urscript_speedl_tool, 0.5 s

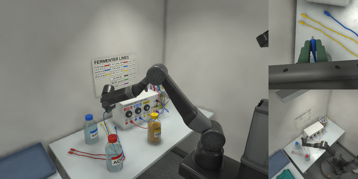R -216 552 1095, -17 86 49, 74 44 -51, 12. Base. Camera 1537, -1 33 94, 100 3 0

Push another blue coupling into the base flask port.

speedl(in_tool([-0.028, -0.054, -0.102, -0.05, -0.32, 0.61]), a=5)
rq_move(254)
set_base([0.000, 0.000, 0.000])
